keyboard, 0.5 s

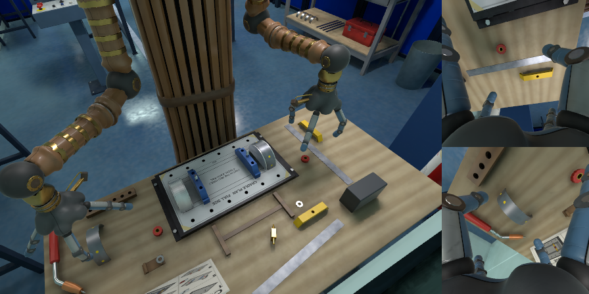R -466 695 292, 0 100 0, 47 0 -88, 149, tips 0 -85 179, 146 0 158, 0 84 179, -146 0 157. L 321 671 680, -1 100 -1, -88 -1 48, 150, tips 0 85 179, 146 0 158, 0 -85 179, -146 0 157. Base. Camera 813, -5 75 66, 100 6 0

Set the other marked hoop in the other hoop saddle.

L> d104 r9 w24 q15
